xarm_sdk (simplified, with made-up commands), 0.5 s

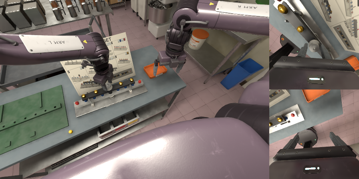R 418 -332 1022, -1 0 -100, -26 -97 0, 110. L 519 -32 938, 0 0 -100, 72 -69 -1, 46. Base. Camera 120 -30 1478, 49 -21 -85, -39 -92 0
right.set_servo_cartesian([418.4, -331.8, 1022.4, 179.9, 0.3, -14.9])
right.set_gripper_position(850)
left.set_servo_cartesian([518.8, -31.5, 937.8, -179.6, 0.0, 46.3])
left.set_gripper_position(353)
base.move(0.0, 0.0, 0.0)

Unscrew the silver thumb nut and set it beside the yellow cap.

right.set_servo_cartesian([418.6, -331.6, 1022.3, 179.9, 0.3, -14.9])
left.set_servo_cartesian([518.5, -31.9, 937.4, -179.6, 0.0, -16.6])
base.move(0.1, 0.0, 0.0)
